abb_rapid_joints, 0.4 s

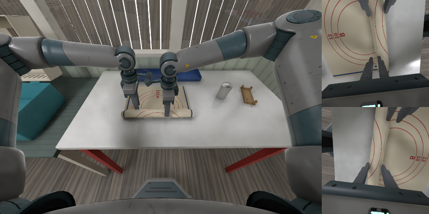R joints 107 20 -108 115 -80 73 0, 500 -31 881, 0 0 -100, 100 1 0, 46. L joints 103 34 -102 116 97 -81 -9, 528 132 893, 0 0 -100, -100 -1 0, 18. Torso joints 609. Base. Head 0 49. Camera 134 1 1332, 66 0 -75, 0 -100 0
T_ROB_R: MoveAbsJ [107.1,19.6,-108.0,114.5,-79.9,72.8,0.4], vmax, fine, tool0;
T_ROB_R: g_MoveTo 45.7;
T_ROB_L: MoveAbsJ [103.0,34.1,-102.1,116.1,97.5,-81.3,-9.3], vmax, fine, tool0;
T_ROB_L: g_MoveTo 17.7;
Set_torso [609.4];
Set_base [0.0,0.0,0.0];
Set_head [0.0,48.8];

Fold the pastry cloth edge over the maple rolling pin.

T_ROB_R: MoveAbsJ [105.6,19.1,-109.2,114.5,-81.9,71.6,1.2], vmax, fine, tool0;
T_ROB_L: MoveAbsJ [104.0,34.4,-101.2,115.7,98.9,-82.4,-9.9], vmax, fine, tool0;
Set_torso [611.0];
